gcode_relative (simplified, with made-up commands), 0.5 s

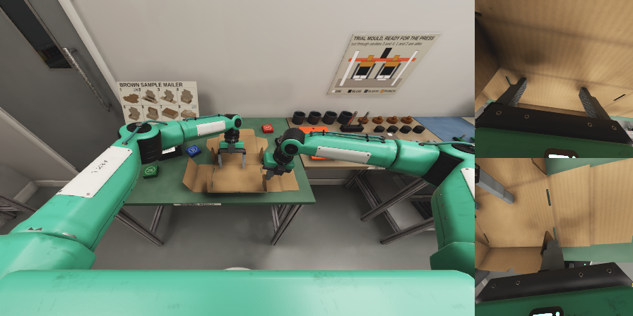R 519 -129 67, 2 25 -97, 2 -97 -25, 0. L 618 26 18, -49 0 -87, -1 -100 0, 100. Base. Head 0 48. Camera 133 -1 616, 67 0 -74, 0 -100 0

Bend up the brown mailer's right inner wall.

T1 G91 G1 X0.6 Y-61.4 Z31.0 A-5.7 B-0.1 C0.0 S29.1
T2 G91 G1 X0.0 Y0.0 Z0.0 A0.0 B0.0 C0.0 S99.9
